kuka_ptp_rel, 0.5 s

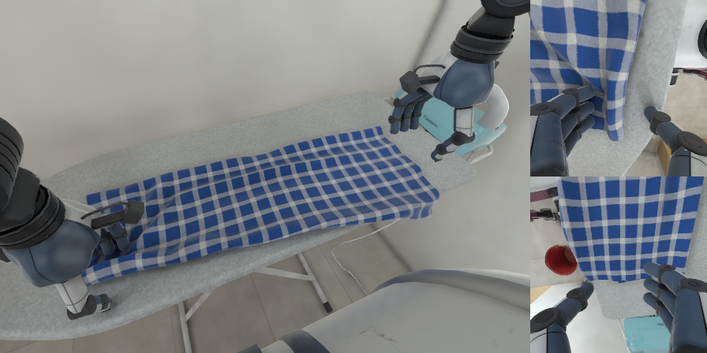R joints 133 88 81 122 -79 -105 40, 430 -430 975, 0 0 -100, 100 -8 0, 66, tips 0 -43 145, 23 41 147, 0 41 147, -23 41 147. L joints 121 42 80 133 96 83 -94, 430 136 900, 4 0 -100, -100 7 -4, 66, tips 0 43 145, 23 -39 146, 0 -40 147, -23 -40 147. Torso joints 127. Camera 216 -30 1262, 61 -26 -75, -38 -92 0

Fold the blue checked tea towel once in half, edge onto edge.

R: PTP_REL {A1 -1.08, A2 -3.09, A3 -1.31, A4 -3.68, A5 -1.05, A6 2.11, A7 -1.04}
R: GRIP(66.1)
L: PTP_REL {A1 4.52, A2 -0.12, A3 3.39, A4 -2.50, A5 7.05, A6 3.00, A7 -2.44}
L: GRIP(65.2)
L: SET_index({index_x 0.0, index_y -2.4, index_z 0.4})
L: SET_middle({middle_x 0.0, middle_y -1.1, middle_z -0.4})
L: SET_ring({ring_x 0.0, ring_y -2.0, ring_z 0.0})
